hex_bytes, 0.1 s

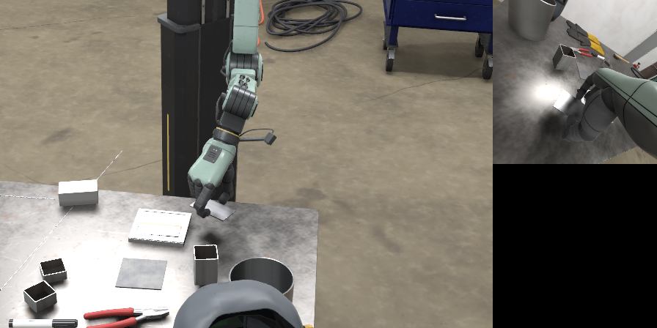R -30 1111 1606, 0 100 0, -57 0 -82, 27, tips 23 24 129, 23 87 131, 8 54 76, -14 51 67. Camera 1164, 2 52 85, 100 -4 0

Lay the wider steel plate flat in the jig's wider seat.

74E8597F77FC802731E60800800800800800800800800800800800800
